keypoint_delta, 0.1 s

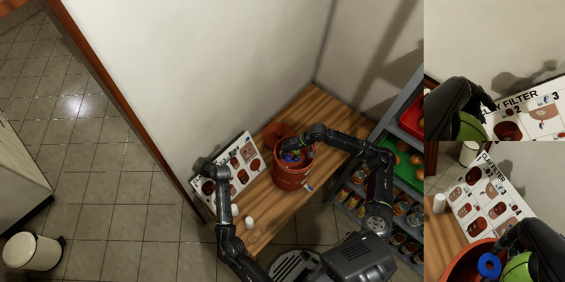R 205 1301 584, 1 99 -15, -97 4 22, 19, tips 13 23 125, 15 70 126, 6 45 63, -10 43 56, -22 42 51. L -150 1276 519, 12 99 7, 80 -5 -60, 30, tips 15 -16 124, 15 -77 125, 7 -44 74, -10 -40 66, -21 -39 59. Base. Camera 1645, -11 88 47, 99 13 0

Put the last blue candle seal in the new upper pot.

R505537511487502506516500498t501509499i500491498m500500500r500500500l500500500 L500500500497500502504499497t500500500i500500500m500500500r500499499l499500500 B500500500
